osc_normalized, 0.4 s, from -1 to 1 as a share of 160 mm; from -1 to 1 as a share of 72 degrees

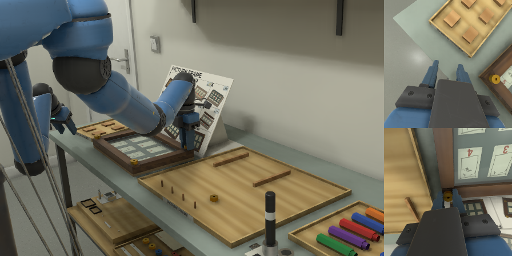R 611 101 905, 0 0 -100, 5 100 0, 24. L 393 576 915, 49 29 -82, 51 -86 0, 46. Base. Camera -361 -1065 1470, 62 72 -31, 75 -66 -5

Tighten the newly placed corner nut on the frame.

[-0.003, 0.000, 0.004, 0.001, 0.000, -0.292, 0.99, 0.000, 0.000, 0.000, 0.000, 0.000, 0.000, 0.02, 0.000, 0.000, 0.000]
